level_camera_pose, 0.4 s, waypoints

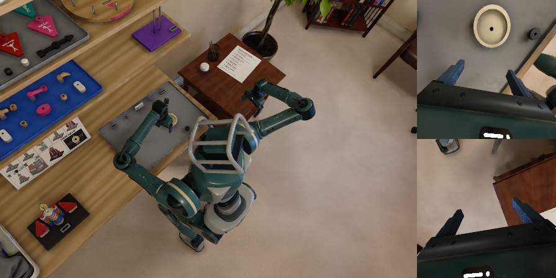R 468 1479 999, 0 100 0, -62 0 79, 110. L -37 1462 818, 6 99 9, 87 -1 -49, 94. Base. Camera 1553, 13 88 46, 99 -15 0
R617870500500600500438500579110 L491866455506599509587499451094 B500500500

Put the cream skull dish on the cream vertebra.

L499872473500600500585500448095
